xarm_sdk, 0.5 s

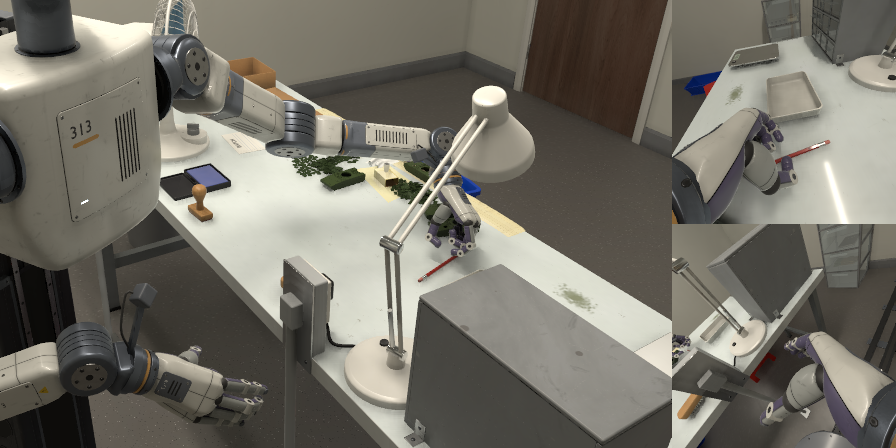R 312 -5 103, -4 86 -52, 98 -8 -20, 96, tips 15 -12 123, 21 106 124, 4 106 125, -13 107 122, -28 104 102. L 452 574 31, -12 -43 -89, -96 27 0, 14, tips 18 -27 106, 17 -67 108, 6 -44 74, -10 -41 66, -22 -39 60. Base. Camera 806 -723 870, -36 78 -51, 90 44 4
right.set_servo_cartesian([312.4, -4.7, 103.5, -158.5, -56.3, 67.2])
right.set_gripper_position(850)
right.move_thumb(14.9, -11.9, 123.1)
right.move_index(21.1, 105.6, 124.2)
right.move_middle(3.9, 106.2, 125.3)
right.move_ring(-12.5, 106.7, 121.6)
right.move_little(-28.1, 104.4, 102.2)
left.set_servo_cartesian([452.1, 573.7, 31.4, -179.9, -26.8, -105.7])
left.set_gripper_position(122)
left.move_thumb(17.6, -26.5, 106.0)
left.move_index(17.4, -66.9, 107.6)
left.move_middle(6.1, -43.8, 74.0)
left.move_ring(-9.7, -40.6, 65.9)
left.move_little(-21.6, -38.8, 59.8)
base.move(0.0, 0.0, 0.0)

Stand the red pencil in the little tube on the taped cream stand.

right.set_servo_cartesian([312.6, -4.7, 103.4, -158.4, -56.3, 67.2])
left.set_servo_cartesian([452.6, 573.6, -0.4, -179.9, -26.8, -105.6])
left.move_thumb(17.7, -26.4, 106.0)
left.move_index(17.4, -67.0, 107.6)
left.move_middle(6.0, -43.9, 74.0)
left.move_ring(-9.8, -40.6, 65.8)
left.move_little(-21.4, -38.8, 59.7)
base.move(0.2, -0.1, 0.0)
